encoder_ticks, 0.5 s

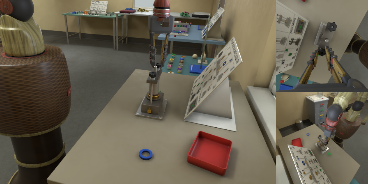R joints 9 17 27 90 0 46 -106, 607 -90 995, 0 0 -100, -99 -12 0, 27. Torso joints 255. Base. Camera 495 -913 1263, 4 89 -44, 100 -3 3
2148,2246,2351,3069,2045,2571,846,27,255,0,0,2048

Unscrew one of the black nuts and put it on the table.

2147,2242,2354,3070,2046,2569,165,42,255,0,0,2048
